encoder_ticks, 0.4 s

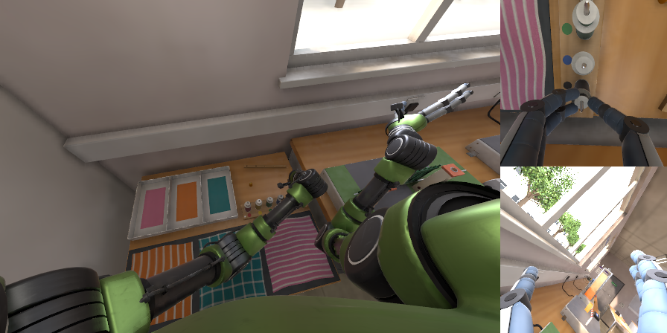R joints 48 14 136 15 -71 30, 463 -636 487, 49 -79 36, -68 -10 72, 126, tips 0 -75 146, 12 74 147, -12 74 147. L joints -63 28 83 -35 -89 -124, 403 -262 87, 0 0 -100, 100 0 0, 11, tips 0 14 145, 12 -14 146, -12 -14 146. Torso joints 599. Base. Head -10 55. Camera 104 -16 791, 56 -10 -82, -17 -98 0
2590,2202,3598,2214,1236,2384,126,0,-75,146,12,74,147,-12,74,147,1337,2363,2996,1652,1030,638,11,0,14,145,12,-14,146,-12,-14,146,599,0,0,2048,1934,2674

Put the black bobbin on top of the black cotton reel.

2590,2202,3598,2214,1236,2384,126,0,-75,146,12,74,147,-12,74,147,1336,2362,2997,1652,1030,638,22,0,21,145,12,-20,146,-12,-20,146,599,0,0,2048,1935,2674
